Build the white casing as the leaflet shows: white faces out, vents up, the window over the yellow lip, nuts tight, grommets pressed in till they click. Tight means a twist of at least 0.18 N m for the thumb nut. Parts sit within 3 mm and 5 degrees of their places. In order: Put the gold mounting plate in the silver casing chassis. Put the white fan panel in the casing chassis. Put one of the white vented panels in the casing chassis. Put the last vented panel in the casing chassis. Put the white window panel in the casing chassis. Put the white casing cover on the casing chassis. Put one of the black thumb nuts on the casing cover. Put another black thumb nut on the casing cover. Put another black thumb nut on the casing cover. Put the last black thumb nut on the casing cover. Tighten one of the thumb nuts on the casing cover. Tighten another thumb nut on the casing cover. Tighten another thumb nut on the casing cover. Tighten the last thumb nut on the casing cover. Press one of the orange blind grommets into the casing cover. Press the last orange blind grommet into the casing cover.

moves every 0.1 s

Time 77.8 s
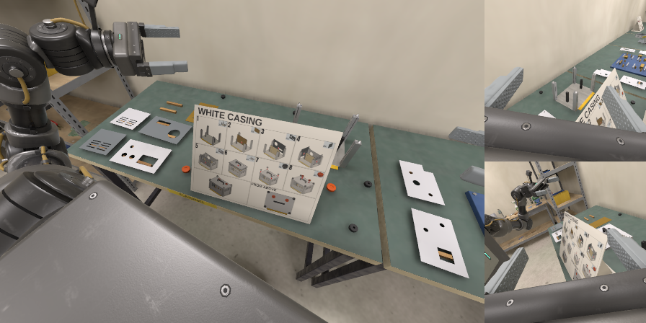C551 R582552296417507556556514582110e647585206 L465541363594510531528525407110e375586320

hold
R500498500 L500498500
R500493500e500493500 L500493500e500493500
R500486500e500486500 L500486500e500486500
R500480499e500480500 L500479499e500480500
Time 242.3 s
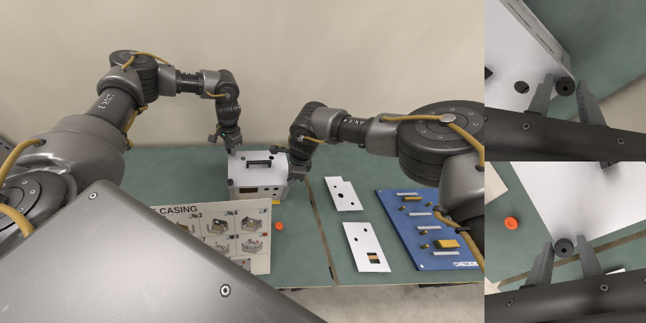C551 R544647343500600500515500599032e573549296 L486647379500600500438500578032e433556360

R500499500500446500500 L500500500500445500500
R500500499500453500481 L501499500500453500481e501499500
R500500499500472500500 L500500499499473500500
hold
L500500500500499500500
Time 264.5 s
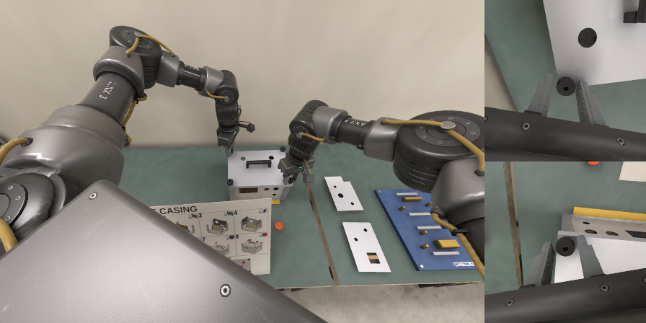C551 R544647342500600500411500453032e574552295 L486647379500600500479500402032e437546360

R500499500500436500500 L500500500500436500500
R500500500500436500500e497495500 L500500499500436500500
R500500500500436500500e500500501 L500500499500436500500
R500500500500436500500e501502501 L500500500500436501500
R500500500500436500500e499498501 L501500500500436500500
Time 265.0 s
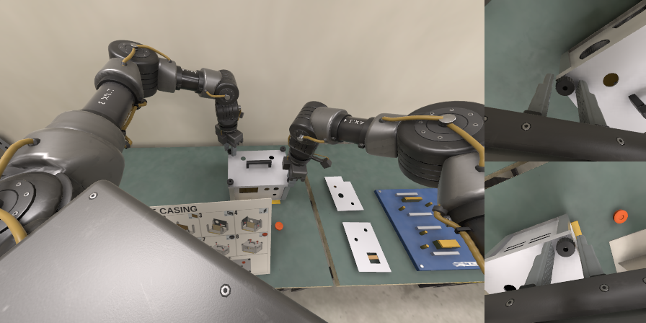C551 R544647343500600500504500400032e573550295 L486647379500600500579500439032e434552360

R500500500500436500500e499498501 L501499500500436500500
R500500499500436500500e500500500 L499500499500435500500
R500499499501436500500e502500500 L500500500499436500500e499502501
R501500500501436500500e502500500 L500500500500436500500e500499501
R500500500500435500500e499500500 L501500500500435500500
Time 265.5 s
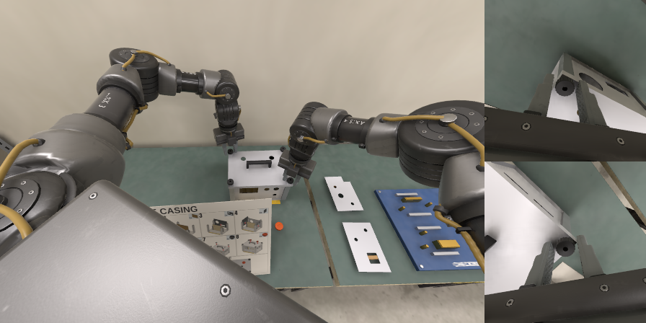C551 R544647342500600500586500449032e574549295 L486648379500600500594500533032e434555360

R501500500500435500500e500501500 L500499499500435500500e500500501
R500499500500435500500e500500500 L500500500499436500500
R500500500500435500500e501500500 L500500500499436500500e503497500
R500500500500435500500e500500501 L500500499500435500500
R500500500500437500500e500499500 L500499499500436500500e500501500
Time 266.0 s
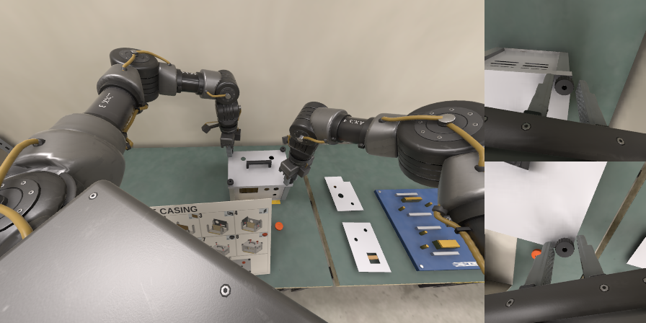C551 R544647343500600500576500565032e573549295 L486647379500600500500500600032e434555360

R500499499500436500500e500499500 L500500499500435500500e500499500
R500499499500435500500e501501500 L500500500500435500500
R500500500500436500500e501502501 L500500500500436500500
R500501500500446500500 L500500500499446500500
R500500500500468500500 L500499500499468500500
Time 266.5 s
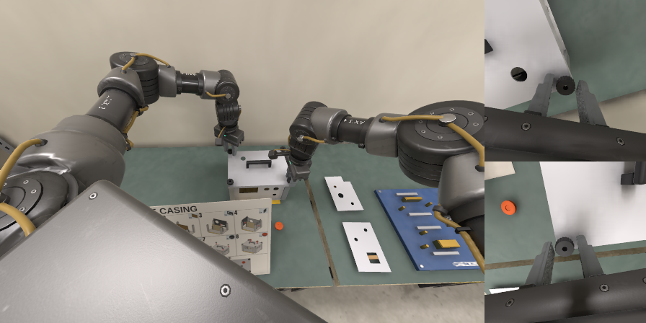C551 R544647343500600500479500598032e573549296 L486647379500600500412500547032e433557360

R500499500500488500500
hold
hold
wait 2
R500500499
hold
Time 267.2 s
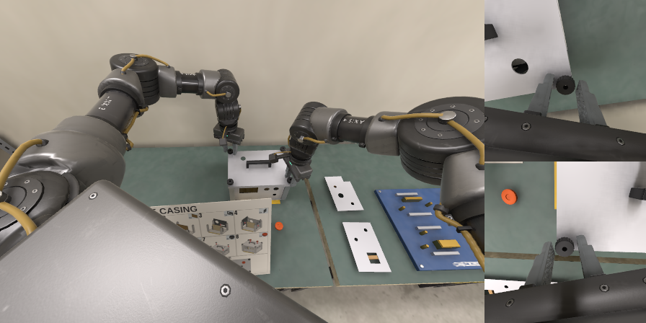C551 R544647342500600500469500595032e573548295 L486647379500600499407500538032e433557359

hold
hold
R501500499500500500481 L500500500500500500481
hold
hold
hold
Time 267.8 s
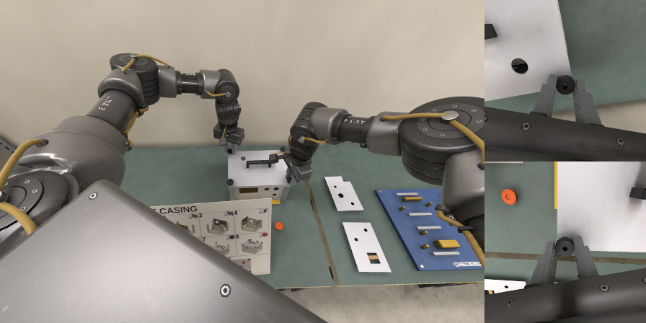C551 R544647342500600500469500595024e573548295 L486647379500600499407501538024e433557359

hold
hold
R500499499500509500500 L500500499500509500500e502494501
R500499499500531500500 L500500499500531500500e504485501
R500499499500552500500 L500500499501551500500
R500499500500561500500 L500500499501561500500e504486501
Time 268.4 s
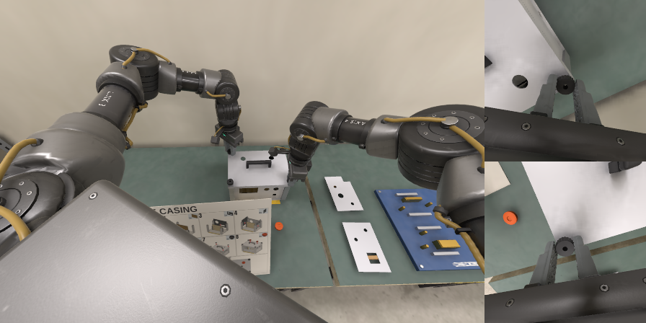C551 R544647342500600500506500600024e574551295 L486647379500600500427501569024e434554360

R500499500500563500500 L500500500500563500500
R500499500500562500500 L500500500500563500500
R500499500500562500500e502510499 L500500500501563500500
R500499500500562500500e501502499 L499500500501563500500
R500499500500562500500e500497499 L499500500500563500500
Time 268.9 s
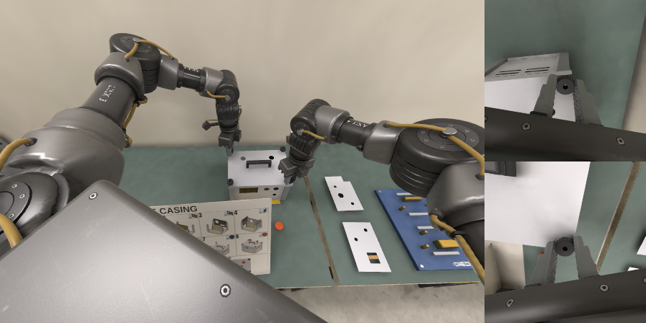C551 R544647342500600500595500532024e575556295 L486647379500600499538500593024e436548360

R500499500500562500500e500498499 L499500501500562500500
R500499500500563500500e501500499 L500500501501563499500
R501499500500562500500e501500499 L500500501501563499500
R501499500500562500500e502498499 L500499501501562499500e502493501
R501499500500563500500e501499500 L500499501501563499500e499500501
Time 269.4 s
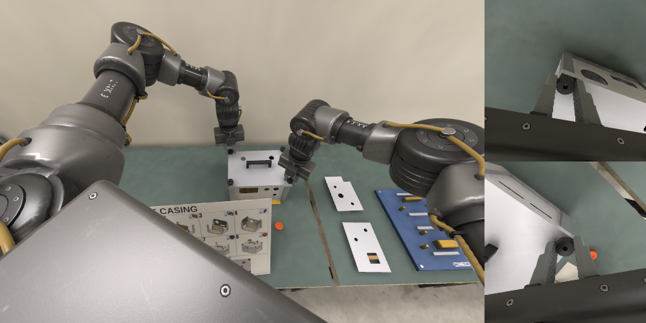C551 R544648342500600500572500431024e575556295 L486648378500600499600500509024e439544360

R501499500500562500500e501500499 L500499501501562499500
R501499500500563500500e502499499 L500499501500563499500e499502501
R501499500500563500500e500499500 L501499501500563499500
R500499499500563500500e501499500 L501499501500562499500e497502501
R500499499500564500500e501501500 L501499501500564499500
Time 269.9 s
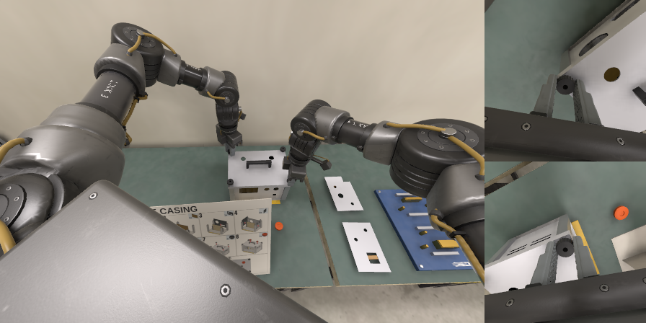C551 R544648342500600500474500403023e576556295 L486648379499600500555500416024e439544360

R500500500500483500500e500500500 L500500500500483500500e500499500
hold
hold
hold
hold
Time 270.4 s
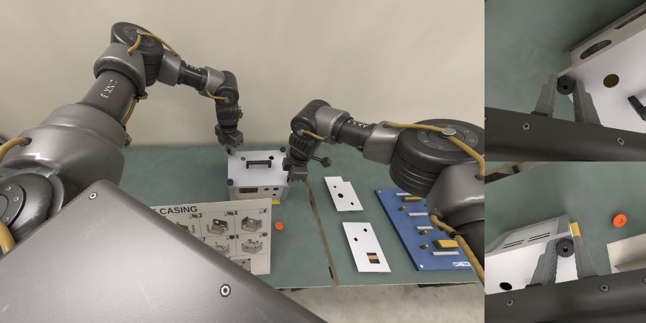C551 R544648342500600500499500400023e576557295 L486648379500600500574500433023e439544360

R500500500500510500500
R500500500500520500500e500498499
R500500500500519500500
hold
hold
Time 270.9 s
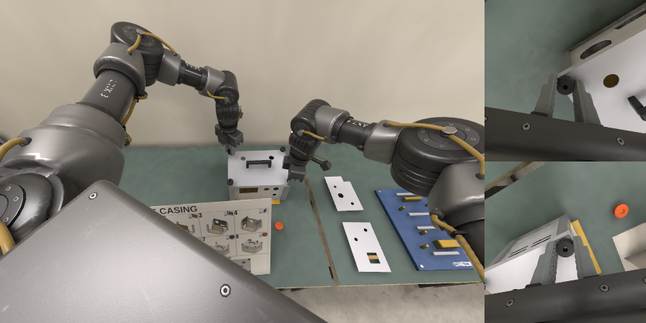C551 R544647342500600500481500402023e575556295 L486647379500600500574500433023e439544360

hold
R500500500500502500510 L500500499500520500500e499505500
R500500500500502500509 L500500499500541500500
L500500499500553500500e501500500
R500500499500500500500 L500500500500490500500e500501500
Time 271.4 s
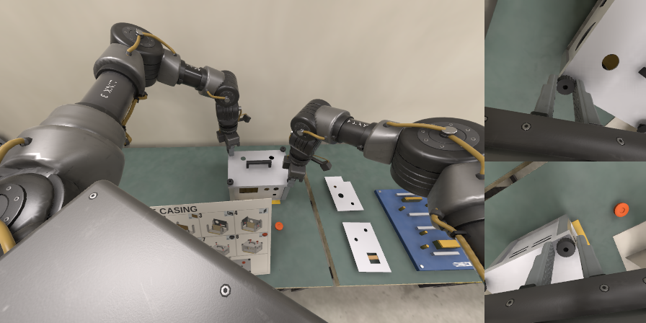C551 R544647342500600500480500402032e575556295 L486648379499600500535500406023e438544360

hold
hold
hold
hold
L500500500500510500500
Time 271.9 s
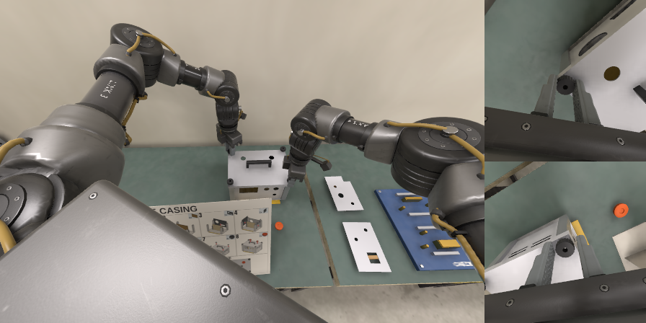C551 R544647342500600500480500402032e576556295 L486647379499600500561500421023e438544360

L500500500500520500500
L500500500500518500500
L500500500500509500500
hold
hold
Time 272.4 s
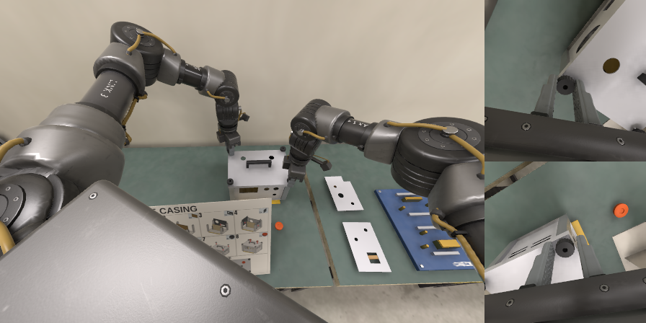C551 R544647342500600500480500402032e576556295 L486647379499600500546500411023e439544360

R500486500 L500500500500502500510
R500472500e503475500 L500500500500502500511
R500459501e503465499
R500455500e501461498 L500498499500501500508
R500457500e502462496 L500491499
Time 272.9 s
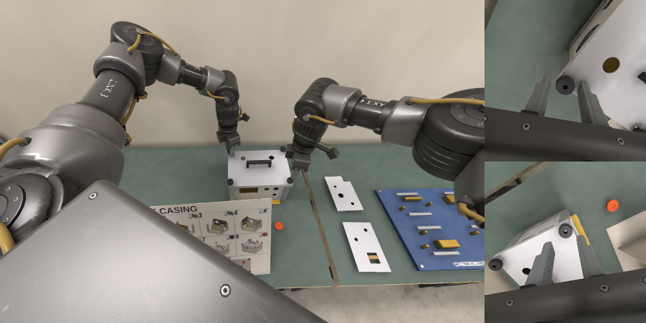C551 R544631342500600500480500402032e577544294 L486647379499600500545500411036e439544360

R500464499e499466496 L500482500
R500478499e498478497 L500474500
L500471499
L500479499
hold
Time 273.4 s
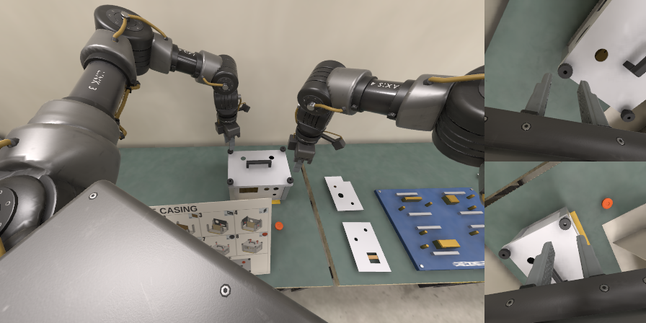C551 R544623342500600500480500402032e576534294 L486636379500600500545500411036e436537359

hold
hold
hold
B500500504
B500500514
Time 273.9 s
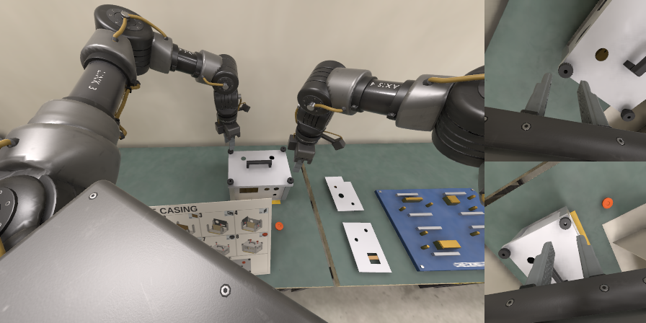C551 R544623342500600500480500402032e576534293 L486636379499600500545500411036e437537359

B501500530
L498500501 B501500546
R497500501 L496500501 B501500559
R496500501 B501500567
R497499500500499500500 B501500573
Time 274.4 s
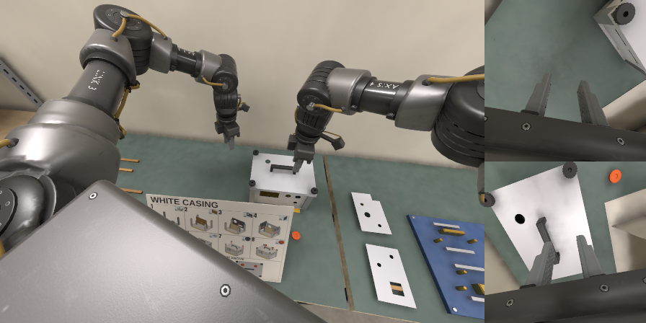C551 R544624342500600500480500402032e578535291 L485636378499600500545500411036e440536360

B501500574
L500499499 B501500570
B501500563
R501500499 L501500499 B501500553
R501500499 B501500539
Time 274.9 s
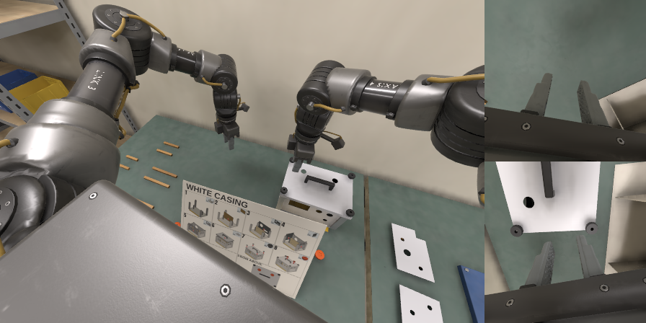C551 R544623342500600500481500402032e578534292 L485636378500600500545500411036e438536359

R502500499 L502500499 B500500523
R503500499 L503499500
R504500498 L504499499
hold
R501500500500501500500
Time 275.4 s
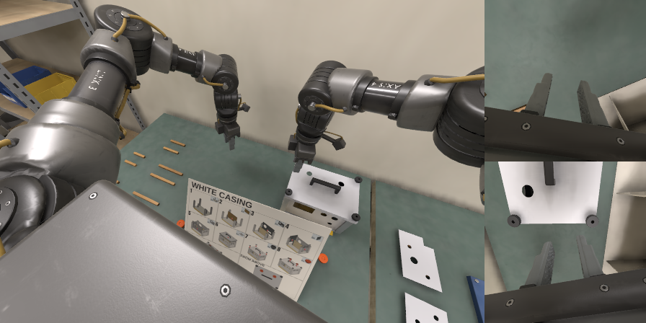C551 R544623342500600500481500402032e576534294 L485636379499600500545500411036e436537359

hold
hold
hold
hold
hold
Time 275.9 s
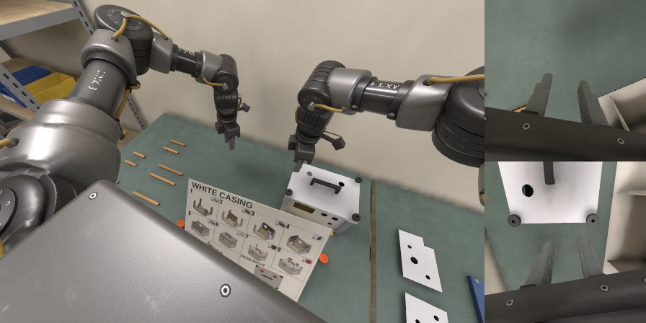C551 R544623342500600500480500402032e576535293 L486636379499600500545500411036e436537359

R519494499502498502500 L513499490504497497500
R538488500503496503500 L526500480508494494497
R557482500505495505500 L542500467510490492500
R565480498505494506500 L552499458508487491500
R571478498506494506500 L557498452505484490500e538503501
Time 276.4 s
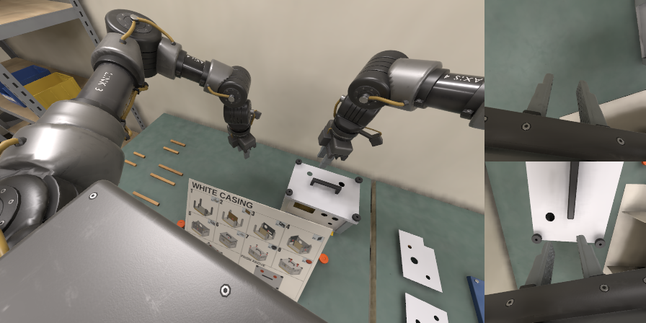C551 R567616342493600506488505401032e596530286 L503636365510599513558505419033e441538359

R570478498505494506500 L557498451502484491500
R567479499505494505500 L554499452499485494500
R566479500506494505500e536489471 L552500452497486497500
R567478500506494505500e531489472 L552500451494487501500
R569478500506494506500e524492477 L550500451491488505500
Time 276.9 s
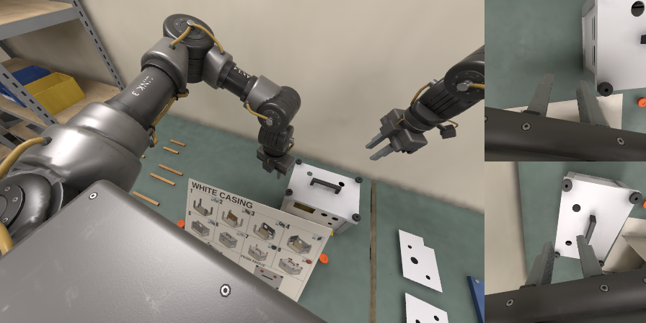C551 R602605342482597514498514401032e617525271 L530636340512599512577498436033e470540356

R569479499506494506500 L541500457489489509500
R568479499506493505500 L530501467489491511500
R567477500509493504500 L516500482492495507500
R560480501512492502500 L504500494
R536490500518491497500
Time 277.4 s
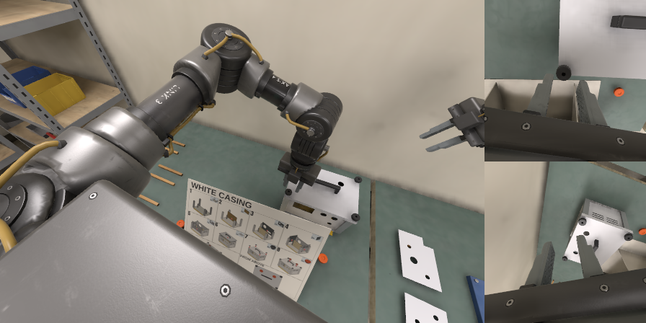C551 R634595342472592527509530405032e624524264 L541636329500600500583500445033e489541349

R509497501525491492500
R488505500526491486500e545514442
R473514498521490479500e528514461
R467525498506491475500
R472531499487493475500 L498500502500500500500
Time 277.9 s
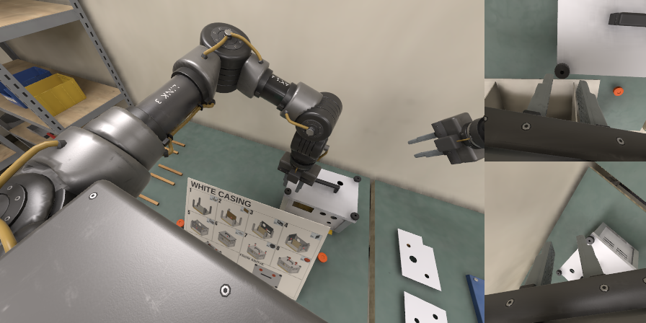C551 R626603342493588548537547420032e638528248 L540635330500600500583500444033e488541350

R476538502475490478500
R475547502472484483500
R472555500475476490500
R471556499479471497500
R474549500484472502500
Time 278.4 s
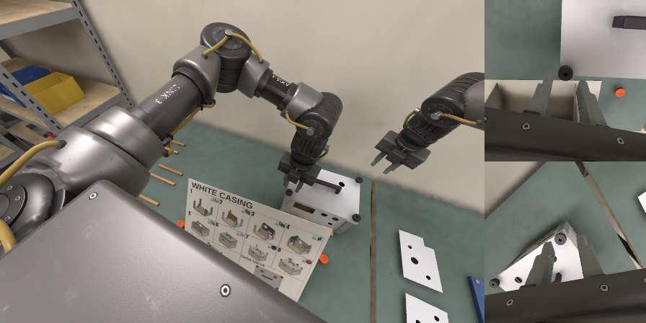C551 R613627341503600509572504431032e615532275 L541636329500600500583500444033e489541349

R477539501488477503500e467532529
R484523502493486502500e479523517
R491510501497493501500e489513508
L500500500
hold
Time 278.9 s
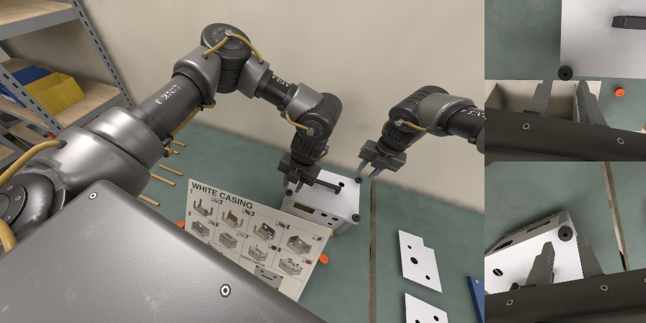C551 R608636342500600500583500445032e606543283 L541636329500600500583500444033e489541349

hold
hold
hold
R499500501
R499500501 L499499500
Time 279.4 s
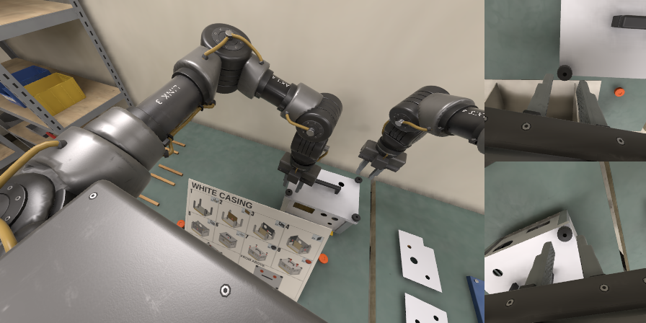C551 R608636342500600500583500444032e606542283 L541636329500600500583500444033e489541349

hold
L500500500
hold
hold
R500507500500477499500e499506501 L499507500500475500500
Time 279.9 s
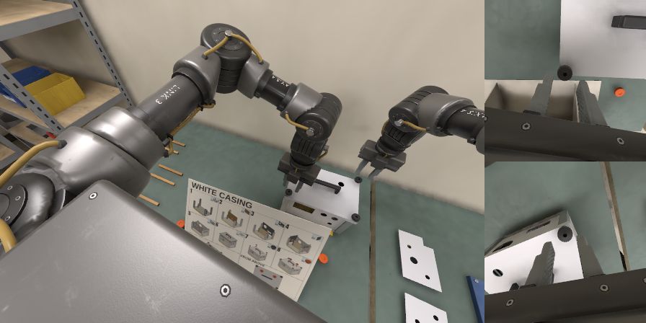C551 R608636342500600500583501444032e605543284 L541636329500600500583500444033e489541349

R500515500500453499500e497514502 L499514500500450500500e500515501
R499520500499439500500e497516503 L499519500500436500500e504514501
R500519500500438500500e497516503 L500519501500436500500e503515499
R500518500500439500500e498516502 L500519500500437500500e500521501
R500518500500439500500e497515502 L500518500500436500500e499526500
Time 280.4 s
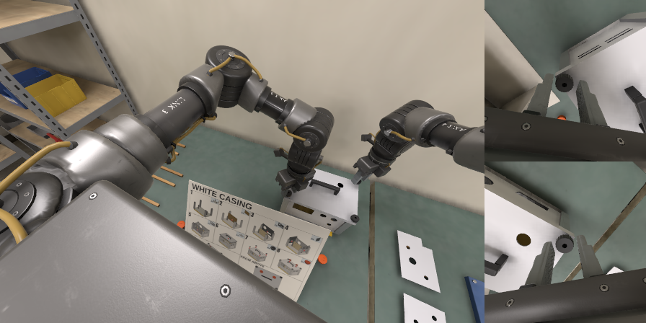C551 R608646342500600500590500544032e604550285 L540646329500600500587500549033e489550349

R499513500500438500500e497511500 L499513499500436500500e500514501
R500502501500438500500e499500500 L500502501500435500500e500505499
R500500499500439500500 L500500500500436500500e501499500
R500499499500442500500 L500500499500435500500e501500500
R500499500500463500500 L500499499500436500500e501498500
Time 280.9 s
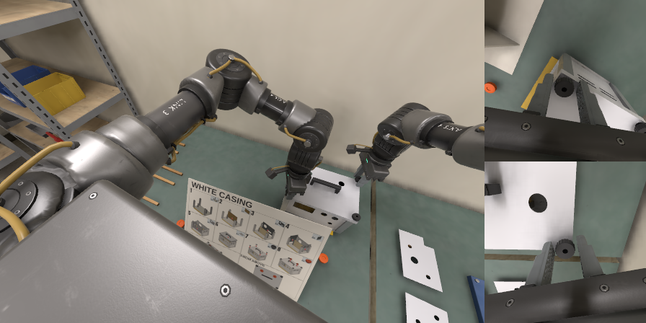C551 R608647342500600500508500600032e603550286 L540647330500600500494500600033e489553350

R500500500500484500482 L500500500500440500480e501500500
L500500500500461500500
L500500500500484500500
L500500500500497500500
hold
hold
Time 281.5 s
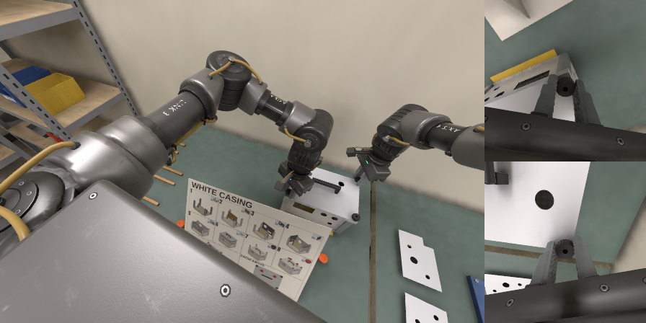C551 R608647343500600500502500600023e603549286 L541647329500600500450500587023e489553350

R500499500500505500500 L499500500500504500500
R500499500500525500500 L499500500500525500500
R500499500500548500500 L499500500500548500500e504486498
R500499500500561499500 L499500500500561500500
R500499500501564499500 L499500501500564500500
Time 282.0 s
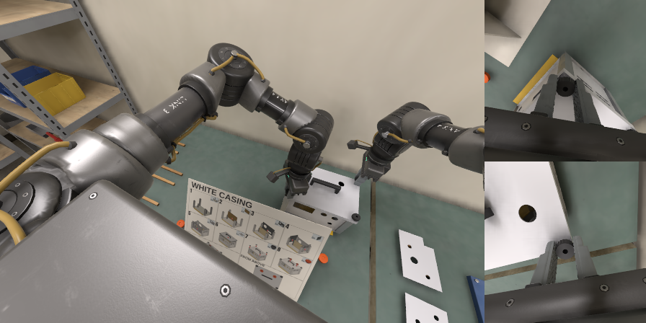C551 R608647343500600499554501584023e603552286 L540647329500600500502500600023e490549349

R500499500501564499500 L499500501500565500500
R500499500501564499500 L499500501500565500500e507485495
R500499500500564500500 L499500501500564500500
R500499500500564500500 L499500501500565500500
R500499500500564499500e501503499 L499500501500565500500e508484495
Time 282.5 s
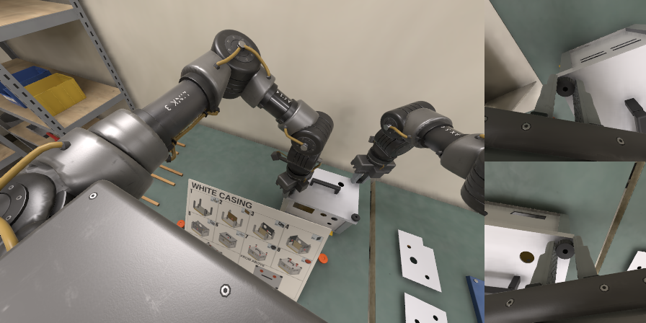C551 R608648343500600500599500488023e603559285 L540648329500600500591500542023e493543347

R500499500500564500500 L499500501500564500500
R500499500500564500500e500500500 L499500501500564500500
R500499500500564500500e500498500 L500500501500565500500e505492495
R499499500500564500500e501498500 L500500501501565500500e504496498
R499499500500565500500e500500500 L500500501500565500500e500501500
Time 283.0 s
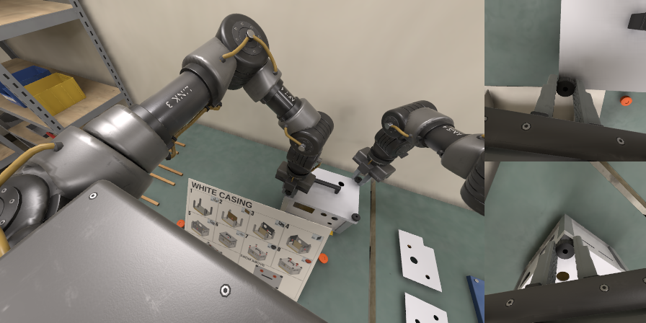C551 R608647343500600500532500405023e603559285 L540647329500600500577500436023e496537344

R499499500500564500500e501499500 L500500501500564500500e500501501
R499499500500565500500e500499500 L500500501500565500500e500501500
R499499500500564500500e500499500 L500500501500565500500e501499499
R499499500500564500500e500499500 L500500501500564500500e501499499
R500499500500564500500e500499500 L500499501500564500500e500501500
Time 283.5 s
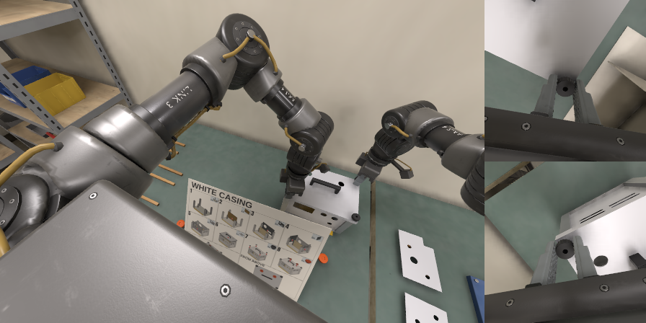C551 R608647342500600500429500429023e603559285 L540647329499600500476500403023e496537344

R500499500500564500500e500500500 L500499500500564500500
R500499500500564499500e500500500 L500499500500564500500e500500501
R500499500500565499500e499499500 L500499500500565500500
R500499500500565499500 L500499500500565500500
R500499500500561499510e498503500 L500499500500561500510
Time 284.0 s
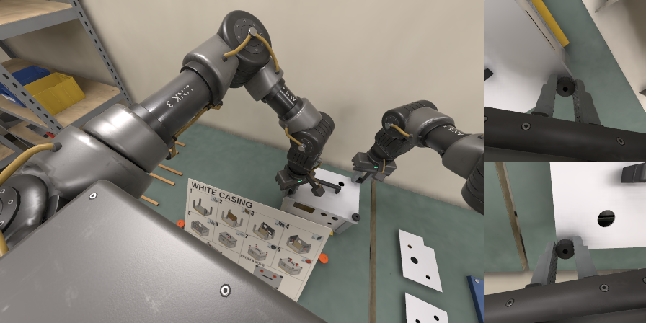C551 R608647342500600500406500533023e604559285 L540647329500600500402500480023e497535343

R500499500500539500509 L500499500500539500509
R500499500500517500500
L499499500500503500500
R500500500500496499500 L499500500500496500500
R500500500500474500500 L500500500500475500500
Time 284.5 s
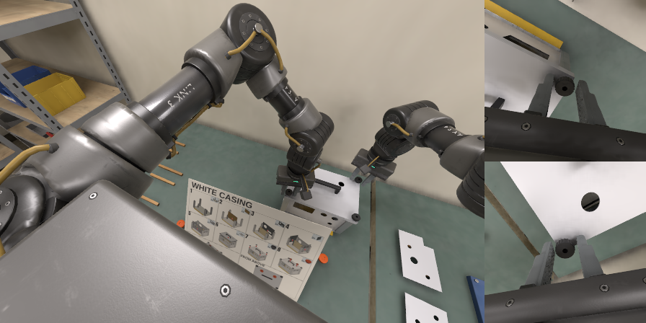C551 R608647342500600500422500563032e603560285 L540647329500600500401500513032e498533342

R500500500500452500500 L500500500500452500500
R500500500500439500500 L500500500500438500500
R499499500500436500500 L500500500500436500500
R499499500500435500500e501484501 L500500500500435500500
R500500500500435500500 L500500499500436500500
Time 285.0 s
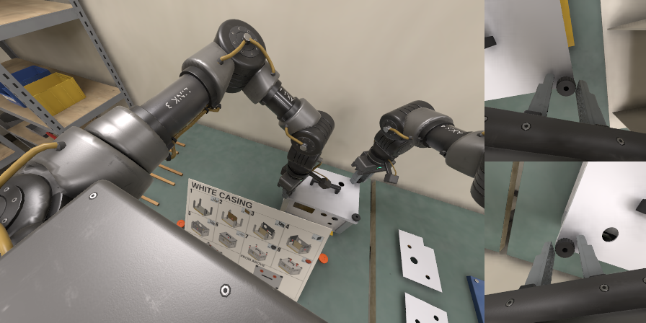C551 R608647342500600500404500471032e604555285 L540647330500600500434500425032e494540346

R500500499500435500500 L500500499500435500500
R500499500500436500500e500496501 L500500500501436500500
R500499500500436500500e500499500 L500500500501436500500
R500500500500436500500e500502499 L500500500500436500500
R500500500500436500500e500501500 L500500500500435500500
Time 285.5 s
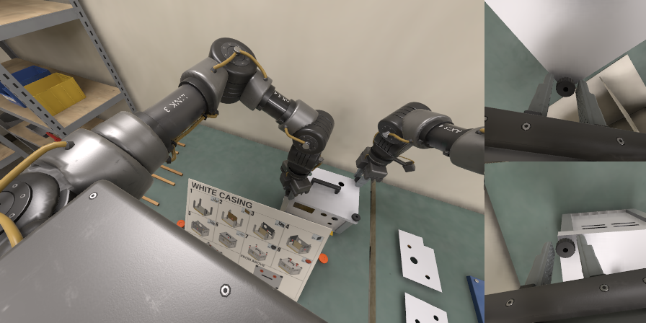C551 R608647342500600500474500403032e604552285 L540647329500600500528500404032e491548348

R500500499500436500500e500500500 L500500500500435500500
R500500500500435500500e500500501 L500500499501436500500
R500500500500435500500e500501500 L500500499501436500500e497510500
R500501500500436500500e500502500 L499501499500435500500e499503500
R501498500500436500500e500497500 L500499501500435500500
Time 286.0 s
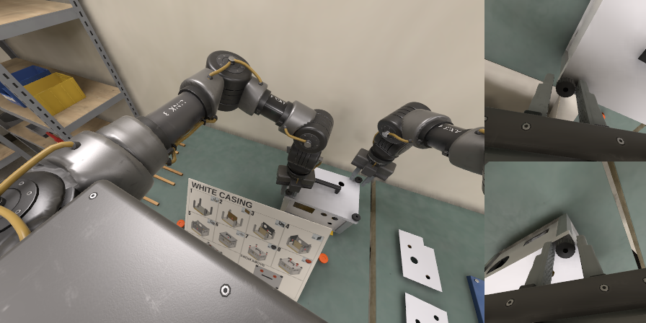C551 R608647342500600500582500443032e603552285 L540647329500600500600500495032e489553349

R500500499500436500500e500498500 L500500500500436500500e500498501
R500500499500436500500e500500499 L500500499500436500500e501500501
R500500500500436500500e500501500 L500499500500436500500e502495499
R500500500500435500500e500501500 L500500500500436500500
R500500500500435500500e500500500 L500500500500436500500e501499501
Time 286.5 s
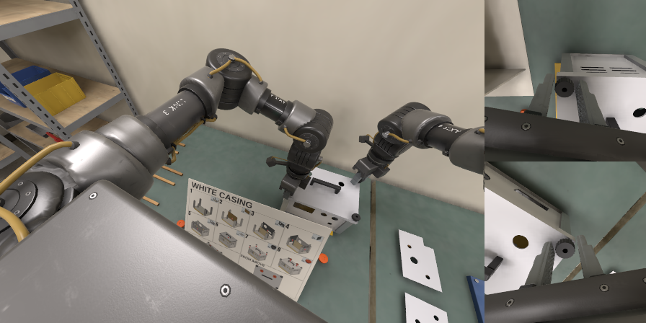C551 R608647342500600500587500549032e603552285 L540647330500600500549500587032e489553350

R500499500500435500500e500500499 L500500499500435500500e500501501
R500499500500435500500 L500500500500435500500e501501500
R500500499500440500500 L500500499500439500500e501501500
R499500500500461500500 L499500500500460500500
R499500500500484500500
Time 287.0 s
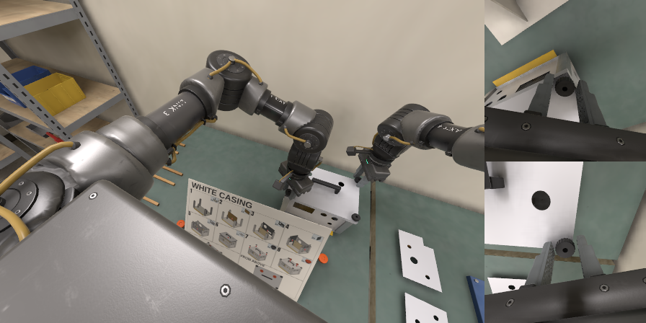C551 R608647342500600500506500600032e603549285 L540647329500600500452500588032e489553349

R500500500500497500500 L500500500500497500500
hold
hold
hold
hold
R500499499 L500500499
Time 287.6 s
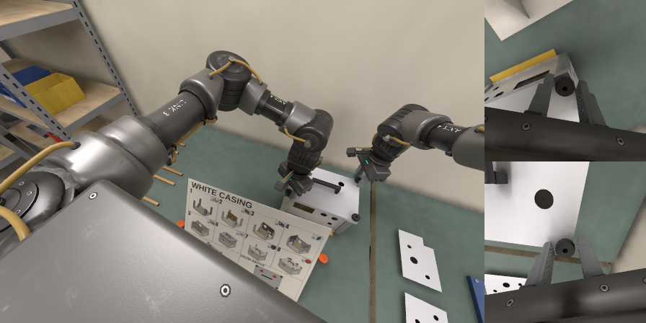C551 R608647342500600500503500600032e603549286 L540647329500600500450500587032e489553349

hold
hold
hold
R500500500500500500482 L500499500500500500482
hold
